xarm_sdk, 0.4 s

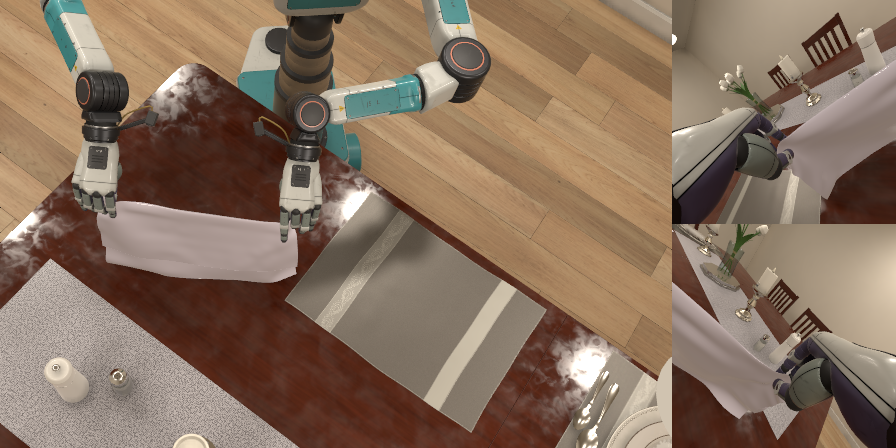R 542 -489 206, 26 -5 -97, 94 -20 26, 0, tips 17 44 120, 21 60 122, 4 51 124, -13 51 120, -28 60 108. L 611 -162 206, 25 -5 -97, -94 20 -26, 0, tips 19 -52 119, 21 -82 124, 4 -48 123, -12 -62 120, -27 -63 108. Camera 1191 -333 1557, -38 18 -91, 17 98 12
right.set_servo_cartesian([542.3, -489.0, 205.9, 164.9, 0.0, 78.1])
right.set_gripper_position(0)
right.move_thumb(16.9, 43.6, 120.3)
right.move_index(21.2, 59.6, 121.5)
right.move_middle(4.2, 50.7, 123.8)
right.move_ring(-12.6, 51.4, 119.6)
right.move_little(-28.0, 60.4, 107.7)
left.set_servo_cartesian([611.4, -161.5, 205.6, -165.0, 0.1, -102.1])
left.set_gripper_position(0)
left.move_thumb(19.3, -52.1, 119.0)
left.move_index(20.6, -82.0, 123.5)
left.move_middle(3.6, -48.1, 123.1)
left.move_ring(-12.3, -62.0, 119.6)
left.move_little(-27.2, -63.3, 108.0)

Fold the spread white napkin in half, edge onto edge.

right.set_servo_cartesian([507.5, -480.9, 194.4, 164.9, 0.2, 78.1])
right.move_thumb(16.0, 49.8, 117.3)
right.move_index(21.2, 58.5, 121.2)
right.move_middle(4.6, 46.3, 121.4)
right.move_little(-28.0, 60.5, 107.8)
left.set_servo_cartesian([576.9, -153.2, 193.7, -165.1, 0.1, -102.0])
left.move_thumb(16.6, -55.1, 117.5)
left.move_index(20.5, -82.1, 123.7)
left.move_middle(4.1, -43.7, 120.8)
left.move_little(-27.1, -63.5, 108.0)
